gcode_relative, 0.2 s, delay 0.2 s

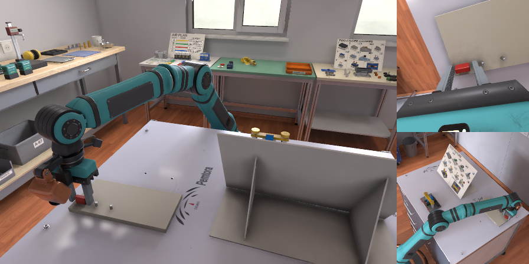R 953 -240 31, 0 0 -100, -6 100 0, 44. Base. Camera 1367 232 520, -84 -28 -47, -31 95 0

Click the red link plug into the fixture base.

G91 G1 X0.1 Y0.0 Z7.2 A0.0 B0.0 C0.0 S20.5
